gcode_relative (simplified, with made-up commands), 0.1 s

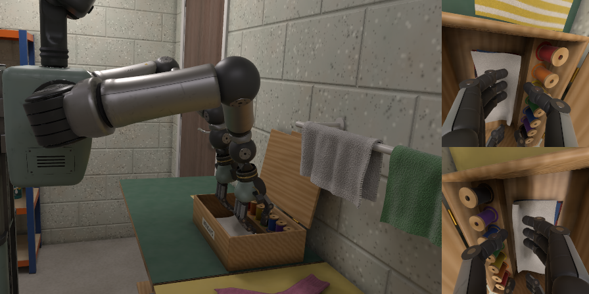R 599 -87 89, 28 3 -96, -96 3 -28, 25, tips 0 -22 145, 23 21 147, 0 21 147, -23 21 147. L 601 74 91, 28 -4 -96, 96 1 28, 28, tips 0 23 145, 23 -22 146, 0 -22 146, -23 -21 146. Base. Camera 104 -1037 527, 35 91 -20, 94 -35 6

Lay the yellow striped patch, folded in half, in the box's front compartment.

T1 G91 G1 X-3.2 Y0.2 Z5.0 A0.1 B1.3 C0.0 S25.2
T2 G91 G1 X-2.5 Y-0.1 Z4.8 A0.0 B1.3 C0.0 S27.8
